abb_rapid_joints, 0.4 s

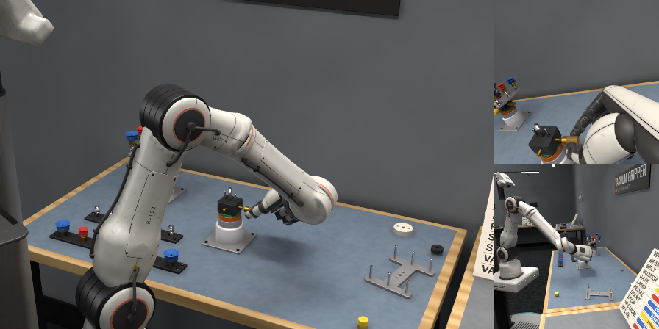R joints 6 16 117 59 67 -79, 574 196 105, -26 74 -62, 94 33 0, 1, tips 21 51 176, 23 82 178, 9 65 89, -14 61 79, -32 59 72. Torso joints 405. Camera -455 -955 917, 60 69 -41, 76 -65 1
MoveAbsJ [6.3,15.8,117.2,59.3,67.4,-78.5], vmax, fine, tool0;
g_MoveTo 0.6;
Set_thumb [21.4,51.2,176.0];
Set_index [22.6,81.6,177.9];
Set_middle [9.3,64.5,89.4];
Set_ring [-14.4,61.4,79.2];
Set_little [-31.6,59.2,71.8];
Set_torso [405.0];

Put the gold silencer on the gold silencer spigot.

MoveAbsJ [5.9,15.8,117.3,59.5,67.4,-78.2], vmax, fine, tool0;
g_MoveTo 0.0;
Set_thumb [23.3,69.1,170.3];
Set_index [25.6,63.7,171.4];
Set_middle [9.2,64.5,89.1];
Set_ring [-14.5,61.7,78.9];
Set_little [-31.1,59.2,71.8];
